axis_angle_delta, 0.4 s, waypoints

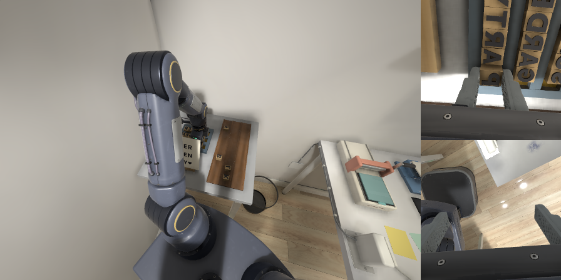R 296 -420 1234, 0 0 -100, 0 -100 0, 110. L 389 371 846, 0 0 -100, 93 37 0, 27. Base. Head 36 52. Camera 32 44 1484, 50 36 -79, 59 -81 0

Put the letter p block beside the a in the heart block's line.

right position: 0.0 0.0 0.0; rotation: -0.08 -0.99 0.12 0.1
left position: 0.0 0.0 -0.8; rotation: -0.04 -0.86 -0.51 0.4; gripper: 2.3
base: 0.0 0.0 -0.1
head: -0.1 0.0
